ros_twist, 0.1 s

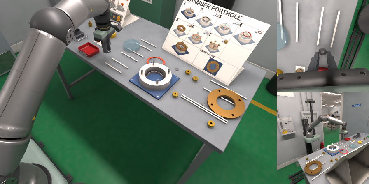R 646 281 74, 0 0 -100, -97 -26 0, 20. Base. Camera 174 -328 621, 50 41 -76, 66 -75 2

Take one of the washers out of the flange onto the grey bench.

twist: {linear: {x: -0.016, y: 0.102, z: -0.085}, angular: {x: 0.00, y: 0.00, z: 0.00}}
gripper: {position: 0.018}
cmd_vel: {linear: {x: 0.000, y: 0.000}, angular: {z: 0.00}}
